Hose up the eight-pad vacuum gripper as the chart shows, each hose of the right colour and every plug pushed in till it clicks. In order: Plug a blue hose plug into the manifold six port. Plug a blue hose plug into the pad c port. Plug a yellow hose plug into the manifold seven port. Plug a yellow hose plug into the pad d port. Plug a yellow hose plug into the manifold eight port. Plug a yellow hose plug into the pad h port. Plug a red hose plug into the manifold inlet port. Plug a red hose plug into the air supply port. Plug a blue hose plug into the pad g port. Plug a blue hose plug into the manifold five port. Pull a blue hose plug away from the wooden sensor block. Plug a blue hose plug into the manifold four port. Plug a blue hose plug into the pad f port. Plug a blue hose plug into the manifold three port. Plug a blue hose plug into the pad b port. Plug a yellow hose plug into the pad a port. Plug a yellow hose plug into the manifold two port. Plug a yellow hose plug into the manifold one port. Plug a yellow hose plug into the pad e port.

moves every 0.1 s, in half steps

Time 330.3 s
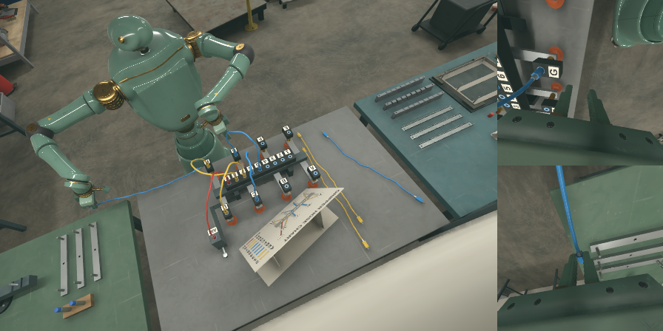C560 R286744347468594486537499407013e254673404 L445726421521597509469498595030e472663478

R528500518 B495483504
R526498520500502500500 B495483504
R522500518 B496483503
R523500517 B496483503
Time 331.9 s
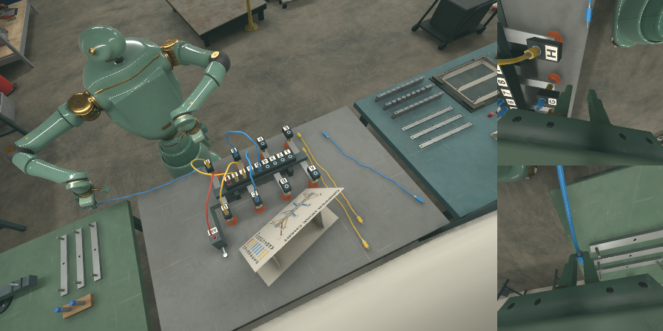C560 R286744347468594486538499407013e237677381 L421726412521597510465498594030e446663470

R519500515 B496485503
R519500515 B496486503
R519498515 B496486503
R522498515500502500500 B497486503
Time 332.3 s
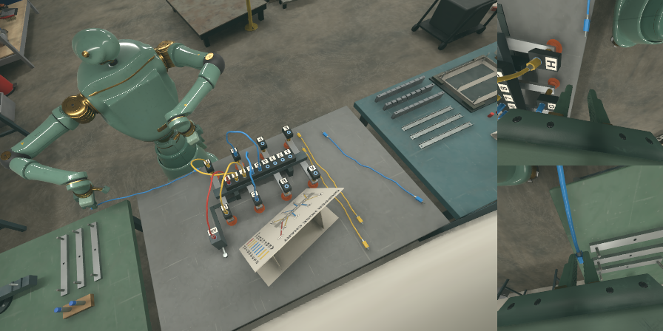C560 R286744347468594486538499407013e234678375 L416726410521597510464498593030e440663468

R521500514 B497487502
R519500512 B496487502
R518498514 B496487503
R516498515500502500500e516500488 B497488503
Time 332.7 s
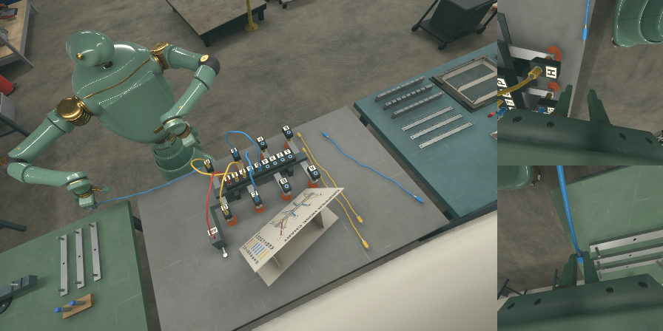C560 R286744346468594486538499407013e233680370 L412726408521597510463498593030e435663467

R518500514 B497488502
R519498512 B497488502
R515500511 B497489502
R515498511 B497489502
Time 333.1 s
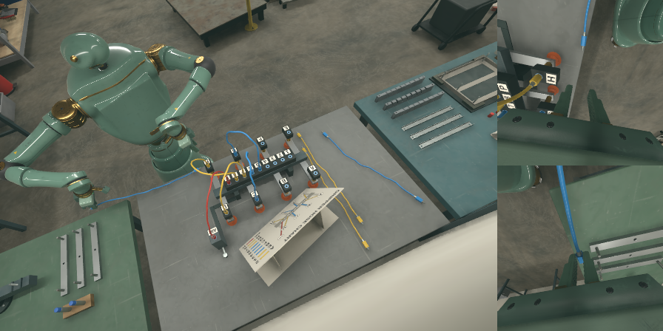C560 R285745346468594486538499407013e232680365 L407726406521597510463498593030e431663465

R515498513 B497490502
R515500511500502500500 B498490502
R515500511 B498490502
R514500509 B497491502
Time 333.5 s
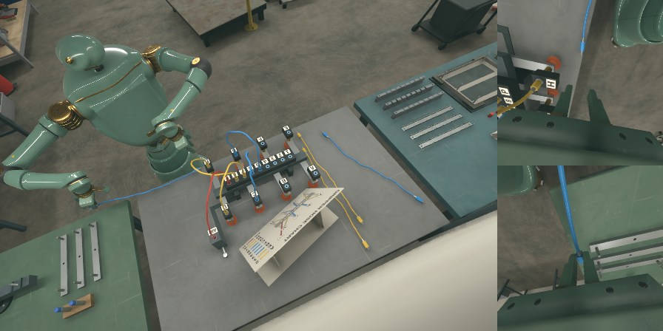C560 R286744346468594486537499407013e231681360 L404726405520597510462498593030e427663464

R511498509 B497491501
R509498510 B498492501
R511500509 B498493502
R512500508 B498492502
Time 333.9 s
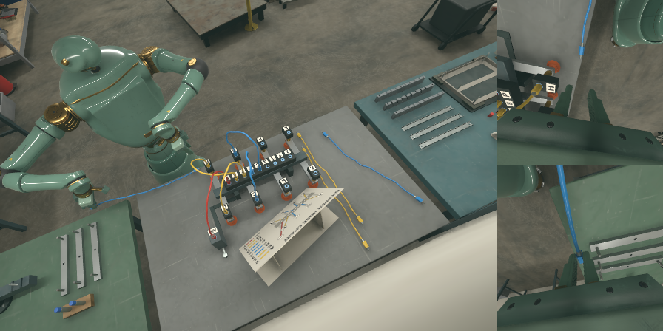C560 R285745346468594486538499407013e230682357 L401726404520597510462498592030e423663463

R510498507 B499493501
R507498507500502500500 B499494501
R510500507 B498494501
R510500507 B498494501
